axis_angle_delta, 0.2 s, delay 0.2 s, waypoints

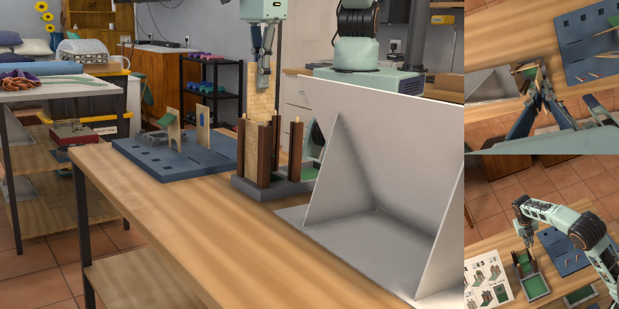R 558 51 1057, 0 0 -100, -31 -95 0, 3. Base. Camera 1335 655 1183, -72 -63 -29, -66 75 1

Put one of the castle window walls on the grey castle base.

position: 0.0 0.0 -3.7; rotation: -0.24 0.34 0.91 0.8; gripper: 0.0
base: 0.0 0.0 0.0
